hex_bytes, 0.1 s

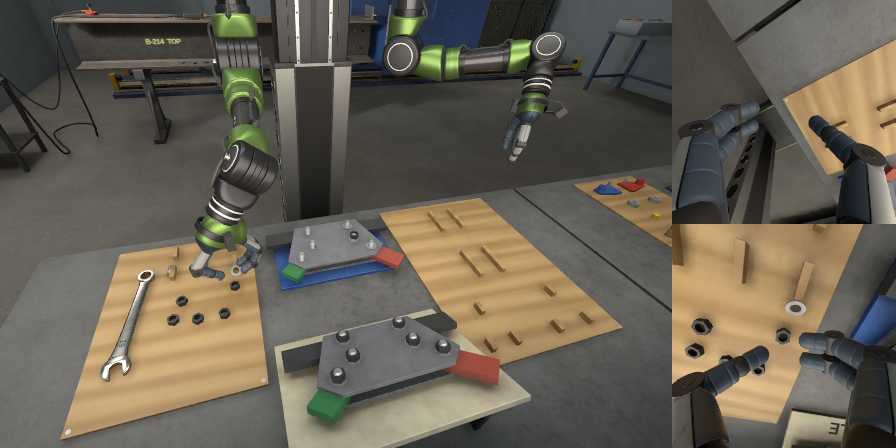R -195 498 438, 0 100 0, 80 0 60, 29, tips 0 -24 130, 12 23 130, -12 23 130. L 492 373 791, 0 100 1, -31 0 -95, 55, tips 0 37 146, 12 -35 146, -12 -36 146. Base. Camera 537, 2 63 77, 100 -4 0

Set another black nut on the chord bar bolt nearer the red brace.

7F57F484D8027FF8C7C428008008008008008008008008008008008008008008008F5800800800800800800800800800800800800
